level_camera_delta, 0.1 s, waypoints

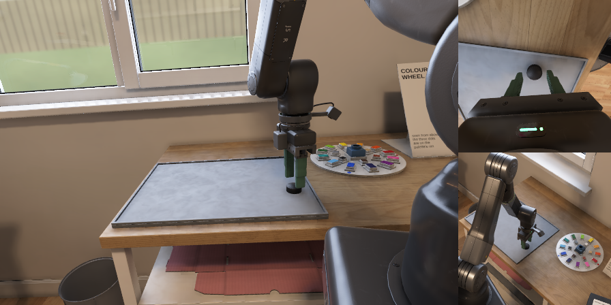R 136 270 577, 0 100 0, 19 0 -98, 50. Base. Camera 312, -2 32 95, 100 7 0

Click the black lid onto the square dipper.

R499514500500501501500 B500500500
